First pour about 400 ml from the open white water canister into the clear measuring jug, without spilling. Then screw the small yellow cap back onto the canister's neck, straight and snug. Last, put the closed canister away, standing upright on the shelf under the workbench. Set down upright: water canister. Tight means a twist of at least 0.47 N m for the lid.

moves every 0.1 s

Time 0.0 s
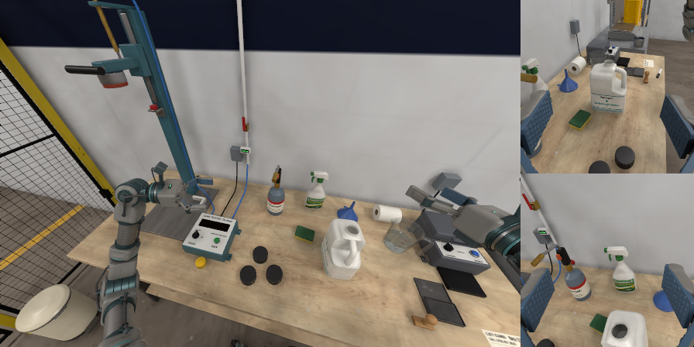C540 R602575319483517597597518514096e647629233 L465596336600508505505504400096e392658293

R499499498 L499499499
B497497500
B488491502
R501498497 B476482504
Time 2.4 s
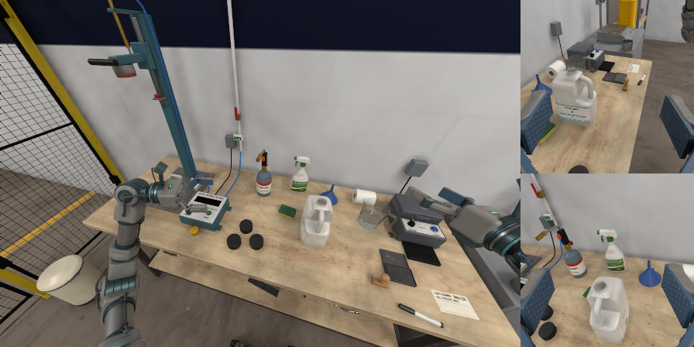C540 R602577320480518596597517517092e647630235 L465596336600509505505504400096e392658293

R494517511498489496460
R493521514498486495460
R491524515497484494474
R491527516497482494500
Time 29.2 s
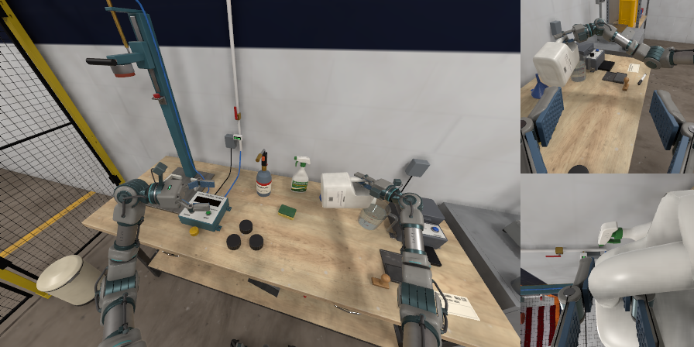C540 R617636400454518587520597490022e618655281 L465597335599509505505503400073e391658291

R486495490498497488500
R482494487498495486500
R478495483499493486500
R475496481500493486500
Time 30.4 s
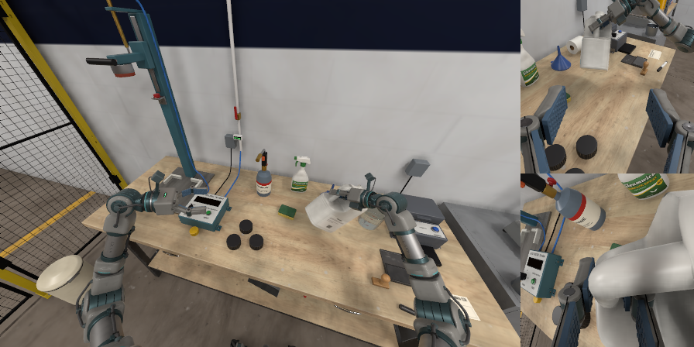C540 R582641377453553571579560507022e625654273 L456609340596519522523497403074e383660281

R460504471503488487500 L473536511494485508500
R459504471503488487500 L473536511493484508500
R457505470504487487500 L474535512493484508500
R456506470505487487500 L474535512494485508500
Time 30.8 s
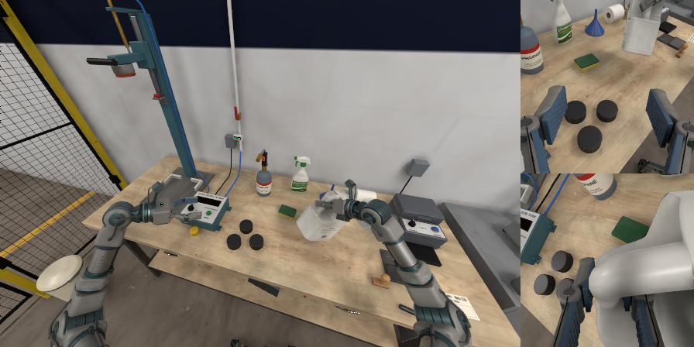C540 R565644365453559566587543525022e626655272 L445626346585532541546491412074e375661268

R457508470505487488500 L475535511494485508500e491500481
R456509469505487489500 L475536510493484508500e492500482
R456509469506487490500 L474536510493484508500
R457507470506487490500 L474534510494485508500
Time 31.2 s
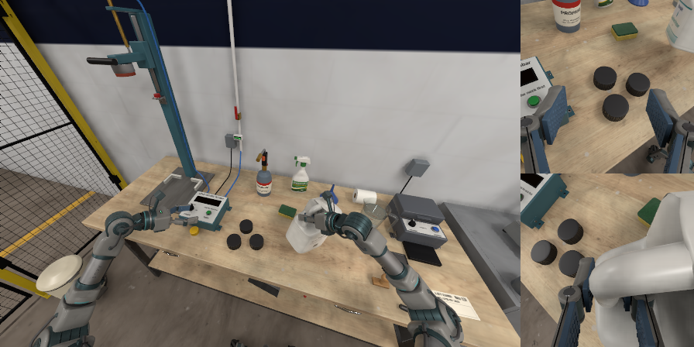C540 R545649353451561562586525544022e623658274 L434642352570546555566489426074e372660259

R458509470506487490500 L474535510494485508500
R458510470506487491500 L474536511493484508500
R458511470506486493500 L475537511493484508500
R458511470506487493500 L476537512494484508500
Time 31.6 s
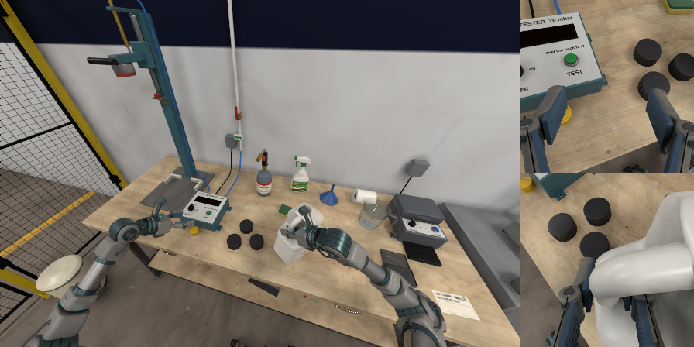C540 R527655341447563557578511562022e617662279 L422658357550559564582491444074e370659254

R464515474505489494500 L476535511494484508500
R472519479504491495500 L476533510494484508500
R485523488503495497500 L479530509494486507500
R497524494 L483526508495488506500
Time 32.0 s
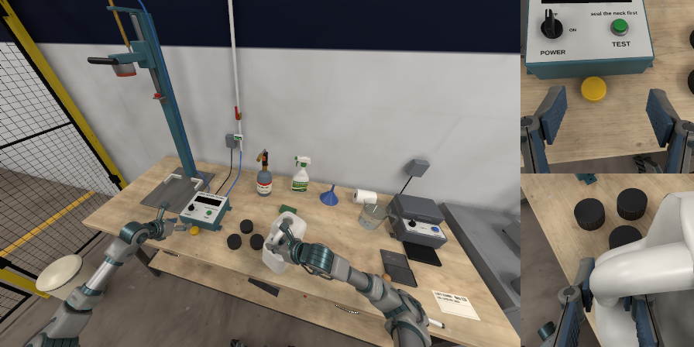C540 R514665333443562553570503571022e612668280 L412674363529569566593496464074e370659254

R503518498 L487519505496491505500
R503510498 L491513502497494504500
R503504498 L496505500499496502500
hold
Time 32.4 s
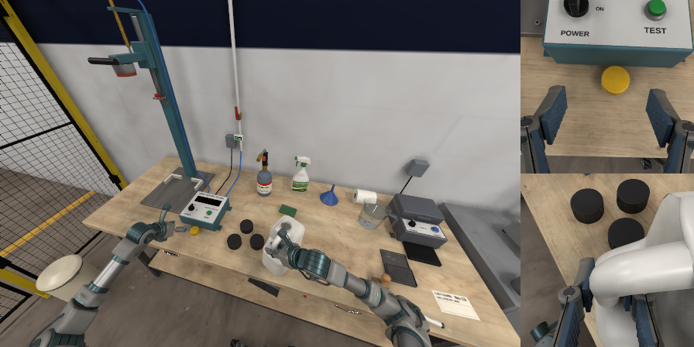C540 R514671333444562555570500572022e613671277 L408681365518573566596500474074e372660256

hold
hold
hold
hold
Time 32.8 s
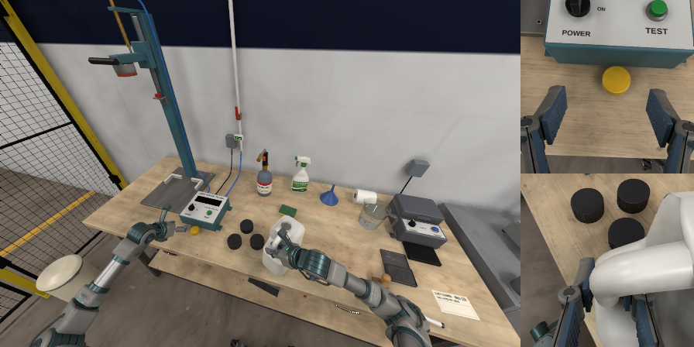C540 R514671333444562554570500572022e613671277 L408681365518573566597500474074e372661257

L502497499
L503496498
L503497498
hold
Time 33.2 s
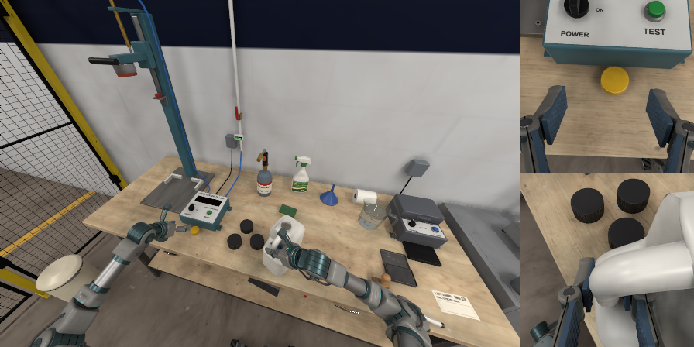C540 R514671333444562554570500572022e613671277 L408680365518573566597500474074e372661257

L502498499
hold
hold
L502500500498500501500
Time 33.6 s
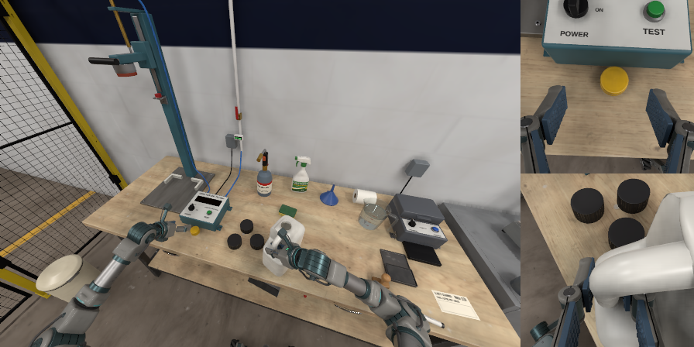C540 R514671333444562554570500572022e613671277 L409680365518573566597500474074e372661257

L502502501495500501500
L503503503493500502500
L504505505490500503500
L505507506487500504500
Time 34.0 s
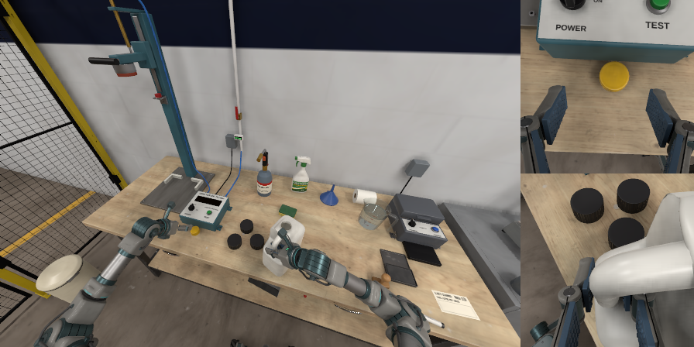C540 R514671333444562554570500572022e613671277 L409683367516580558597500474074e375661263

L505509507485500504500
L505509507484500505500
L506509508484500505500
L507509508484500505500
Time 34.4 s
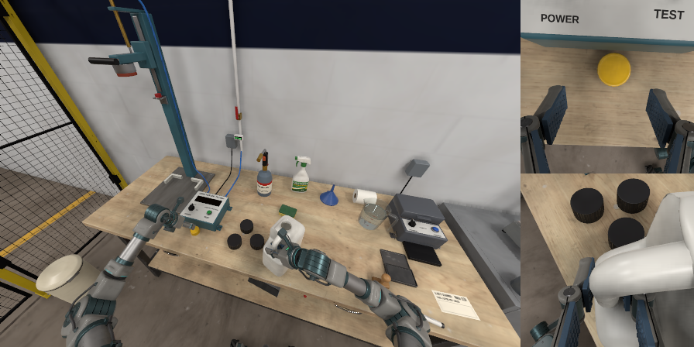C540 R514671333444562554570500572022e613671277 L411688370511592537597499474074e382661277

L507510508484500505500
L506510507484500505500
L506510507484500505500
L506514507485500505500
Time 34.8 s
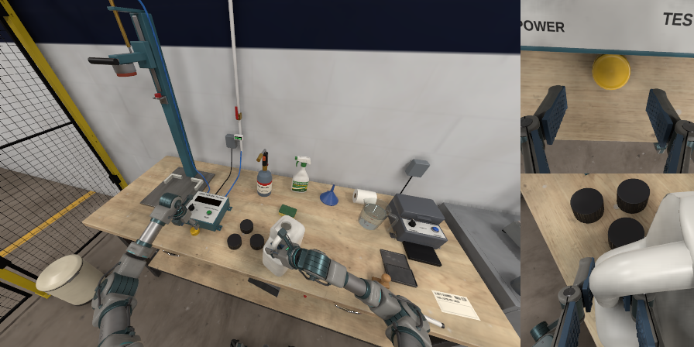C540 R514671333444562554570500572022e613671277 L413693374504599513596499474074e393659292

L506520506487500504500
L505523504492500503500
L502523501
L501519499
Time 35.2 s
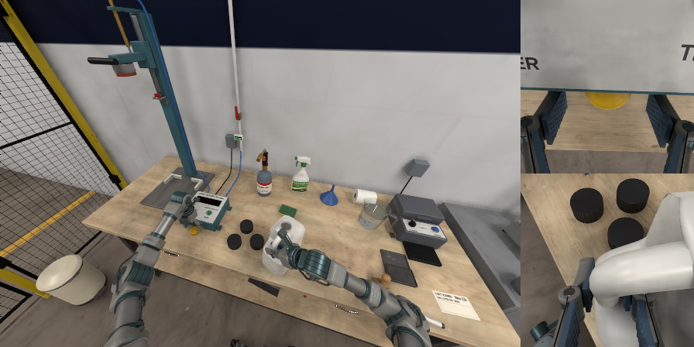C540 R514671332444562554570500572022e612671277 L414703376500600499596499474074e400659298

L501512499
L501505499
hold
hold
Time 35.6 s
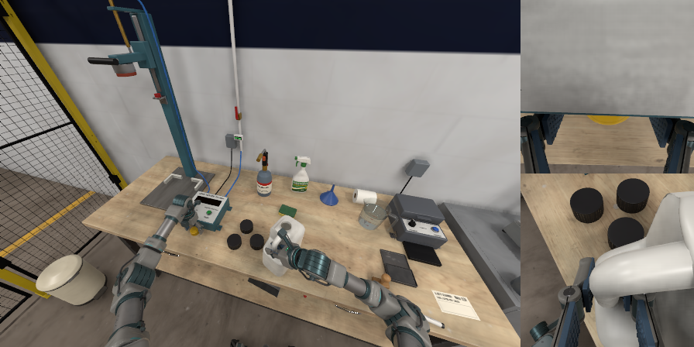C540 R514671332444562554570500572022e613671277 L414707376500600500596500474074e401660297

hold
L501498498500500500488
hold
hold
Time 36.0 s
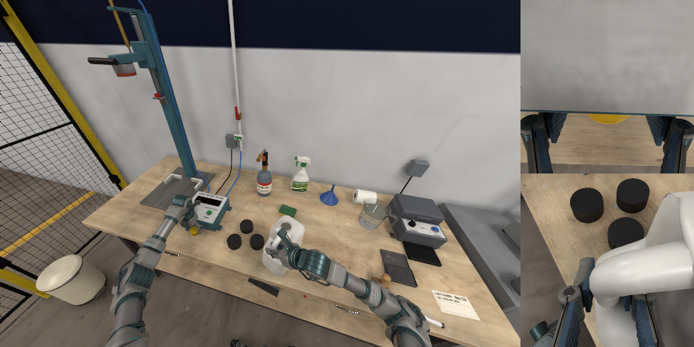C540 R514671332444562554570500572022e613671277 L414707376500600500596500474062e401660297

L501497498
L501497498500500500460
L501498499500500500460
L502498499500500500460
